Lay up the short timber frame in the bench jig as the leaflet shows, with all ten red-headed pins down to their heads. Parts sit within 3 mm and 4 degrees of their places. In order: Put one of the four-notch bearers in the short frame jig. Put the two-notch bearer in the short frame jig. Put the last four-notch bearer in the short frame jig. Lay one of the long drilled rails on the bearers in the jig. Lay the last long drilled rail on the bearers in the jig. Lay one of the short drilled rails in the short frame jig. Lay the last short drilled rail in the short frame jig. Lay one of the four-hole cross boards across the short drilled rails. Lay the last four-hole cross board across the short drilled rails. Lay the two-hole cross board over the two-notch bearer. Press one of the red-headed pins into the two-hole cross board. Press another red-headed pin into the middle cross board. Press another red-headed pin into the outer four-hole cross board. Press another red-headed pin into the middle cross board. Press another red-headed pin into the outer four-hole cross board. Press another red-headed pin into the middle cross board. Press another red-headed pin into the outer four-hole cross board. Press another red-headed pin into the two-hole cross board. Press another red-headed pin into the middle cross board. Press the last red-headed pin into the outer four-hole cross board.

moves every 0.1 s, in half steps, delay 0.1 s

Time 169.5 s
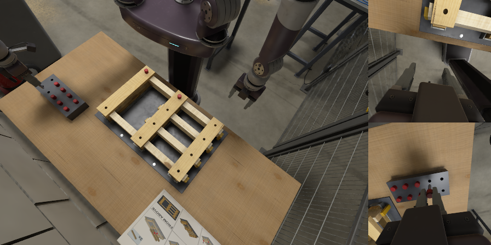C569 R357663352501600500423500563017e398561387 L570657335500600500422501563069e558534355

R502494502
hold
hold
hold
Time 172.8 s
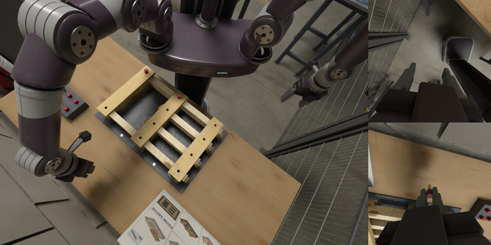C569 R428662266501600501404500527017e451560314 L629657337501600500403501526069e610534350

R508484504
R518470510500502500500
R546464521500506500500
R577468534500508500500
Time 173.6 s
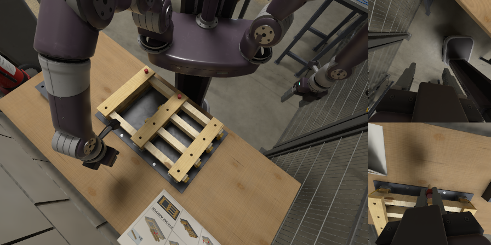C569 R451654275500600500406499534017e463546320 L629657337501600500403501526069e610534350

R603494544502512498500
R605492544500512498500
R605492544500510498500
R605494546502510498500
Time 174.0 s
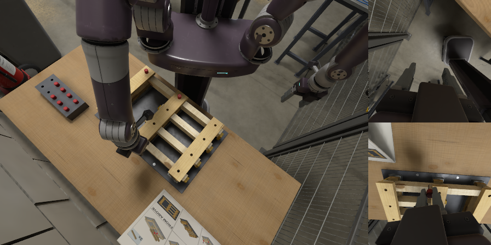C569 R473653284499600500409499542017e475540325 L629657337501600500403501526069e610534350

R603494544502512498500
R603494544500512498500
R605492542500510498500
R605492544500510498500
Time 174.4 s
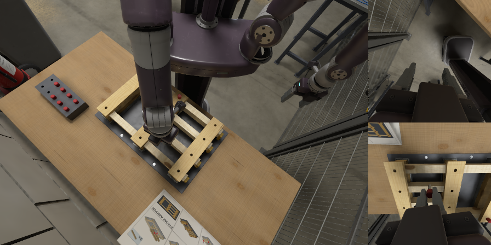C569 R497651293499600500413499550017e491535331 L629658337501600500403501526069e610534350

R603494544502510496500
R603494544502512496500
R603494544502512498500
R603494544500510498500
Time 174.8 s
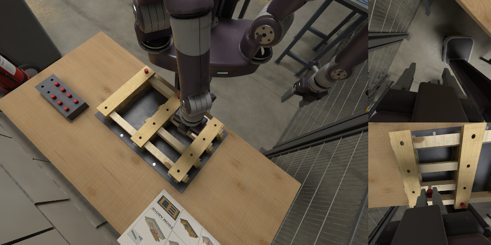C569 R516650301499600500417499556017e499534335 L629658337501600500403501526069e610534350

R601494542500510498500
R597496538500510498500
R583500534502508496500
R565504527502506496500
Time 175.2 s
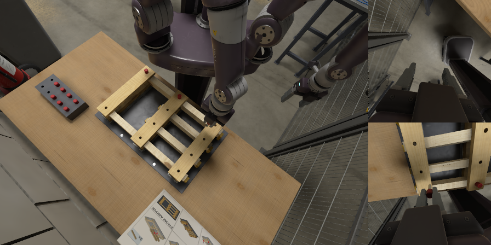C569 R537650309498600500421498562017e511535340 L629658337500600500403501526069e610534350

R540508517500504498500
R522510510500504498500
R508508504
R502502502
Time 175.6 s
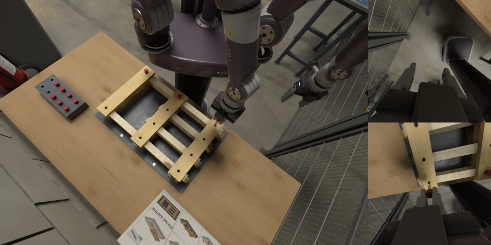C569 R544652312499600500423499564017e516537342 L629658337500600500403501526069e610534350

hold
hold
hold
R500516502500498500500
R502532502
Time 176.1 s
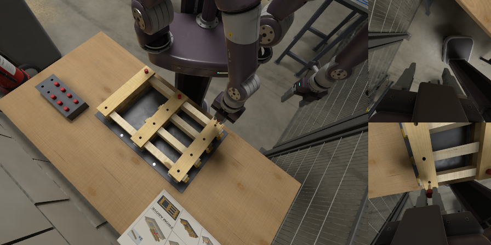C569 R545653312499600501423499564017e517538341 L629657337500600500403501526069e610534350

R502534502
R500530502
R498530502
R498532502
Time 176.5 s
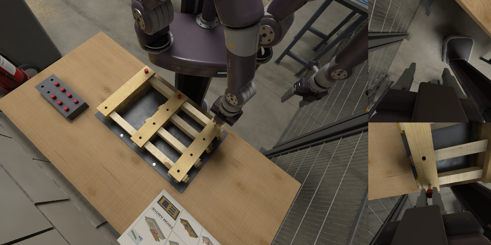C569 R545660312499600501423499563017e521543338 L629658337500600500403500526069e610534350

R498532502
R498532502
R498526502
R498518500
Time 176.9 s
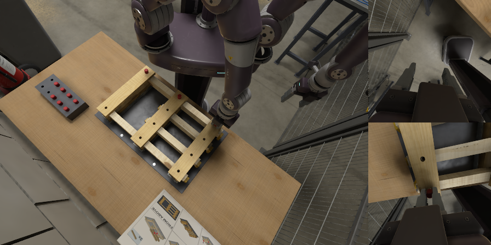C569 R545667313499600501423499563017e523546336 L629658337500600500403501526069e610534350

R498508500
R498502502
hold
hold
